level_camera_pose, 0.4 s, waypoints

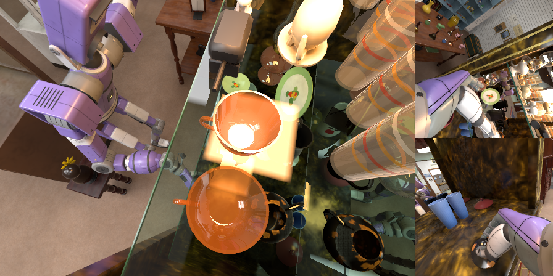R -31 1007 155, 75 65 15, 19 0 -98, 9, tips 15 29 125, 15 60 126, 6 45 64, -10 42 57. L -145 335 620, 51 0 -86, -79 -41 -46, 96, tips 15 12 123, 21 -106 124, 4 -106 125, -13 -107 122. Camera 1726, -1 93 36, 100 2 0
R492752289575565515519500402009t500500500i500500500m500500500r500500500 L464584405551500414421459454096t500500500i500500500m500500500r500500500

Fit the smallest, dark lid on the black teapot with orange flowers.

R488735292570565529539500408000t501509498i501492498
